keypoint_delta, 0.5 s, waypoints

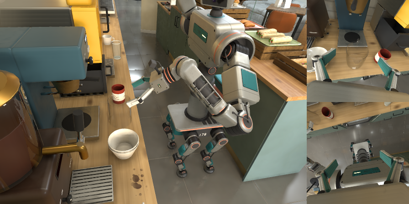R 91 205 1157, 0 100 0, -19 0 98, 144. L -78 506 725, -83 56 3, 5 2 100, 144. Camera 1582, 3 60 80, 100 -5 0

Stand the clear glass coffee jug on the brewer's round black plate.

R500500500501500496500500505 L503511497499493503496497503
